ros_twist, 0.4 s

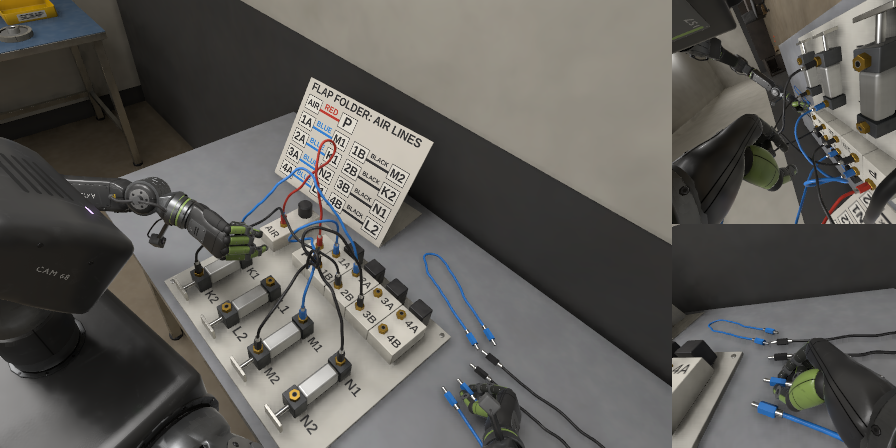R 490 -370 4, 27 67 -70, 93 -38 0, 0, tips 15 35 124, 16 57 125, 7 44 71, -10 40 63, -21 39 57. L 395 102 189, 81 -47 -34, 50 86 1, 11, tips 15 -28 124, 15 -66 125, 6 -43 74, -10 -40 66, -21 -39 60. Base. Camera 15 -342 826, 58 40 -71, 61 -79 6

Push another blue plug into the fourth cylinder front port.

right_twist: {linear: {x: 0.000, y: 0.000, z: 0.000}, angular: {x: 0.00, y: 0.00, z: 0.00}}
right_gripper: {position: 0.000}
right_thumb: {thumb_x: 0.000, thumb_y: 0.000, thumb_z: 0.000}
right_index: {index_x: 0.000, index_y: 0.000, index_z: 0.000}
right_middle: {middle_x: 0.000, middle_y: 0.000, middle_z: -0.009}
right_ring: {ring_x: 0.000, ring_y: 0.000, ring_z: -0.011}
right_little: {little_x: 0.000, little_y: 0.000, little_z: -0.008}
left_twist: {linear: {x: 0.000, y: 0.000, z: 0.000}, angular: {x: 0.00, y: 0.00, z: 0.00}}
left_gripper: {position: 0.011}
left_thumb: {thumb_x: 0.000, thumb_y: 0.000, thumb_z: 0.000}
left_index: {index_x: 0.000, index_y: 0.000, index_z: 0.000}
left_middle: {middle_x: 0.000, middle_y: 0.000, middle_z: 0.000}
left_ring: {ring_x: 0.000, ring_y: 0.000, ring_z: 0.000}
left_little: {little_x: 0.000, little_y: 0.000, little_z: 0.000}
cmd_vel: {linear: {x: 0.000, y: 0.000}, angular: {z: 0.000}}
